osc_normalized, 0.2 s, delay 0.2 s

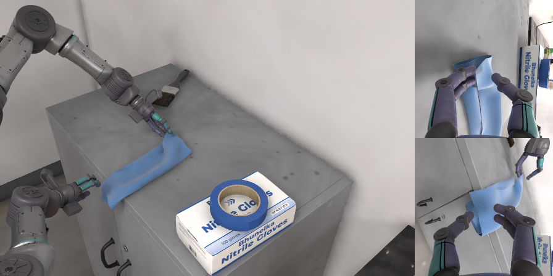R 222 186 35, 30 81 -50, 60 25 76, 23, tips 0 -18 96, 8 17 96, -8 17 97. L 355 391 45, 74 -25 -62, 40 -58 71, 18, tips 0 15 96, 8 -14 96, -8 -14 97. Camera 533 -398 662, -8 78 -62, 99 10 1

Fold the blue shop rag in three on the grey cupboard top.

[0.013, -0.080, 0.038, 0.039, 0.114, -0.072, 0.43, 0.000, 0.000, 0.000, 0.000, 0.000, 0.000, 0.000, 0.000, 0.000, -0.057, 0.017, 0.040, 0.064, 0.091, 0.011, 0.58, 0.000, 0.000, 0.000, 0.000, 0.000, 0.000, 0.000, 0.000, 0.000]
